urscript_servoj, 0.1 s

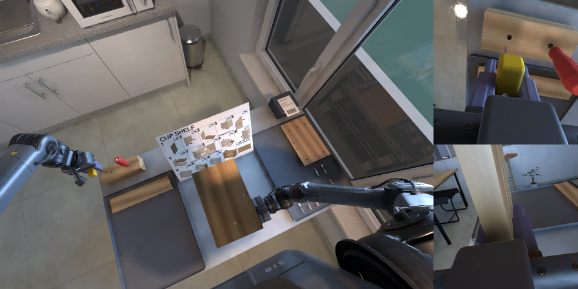R joints -8 50 -60 94 -25 48 -3, 144 -77 196, 4 100 2, 100 -4 0, 20. L joints 77 36 -114 56 -58 8 114, 561 382 192, -1 0 -100, 0 -100 0, 26. Torso joints 660. Base. Camera 209 -22 965, 30 -13 -94, -40 -92 0
servoj([-0.1345, 0.8690, -1.0506, 1.6343, -0.4306, 0.8345, -0.0476]) # right
rq_move(200) # right
servoj([1.3396, 0.6351, -1.9823, 0.9769, -1.0126, 0.1387, 1.9942]) # left
rq_move(186) # left
set_torso([0.660])
set_base([0.000, 0.000, 0.0000])

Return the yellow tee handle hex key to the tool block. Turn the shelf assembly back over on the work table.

rq_move(255) # right
servoj([1.3320, 0.6209, -1.9840, 0.9512, -1.0085, 0.1472, 1.9873]) # left
rq_move(255) # left
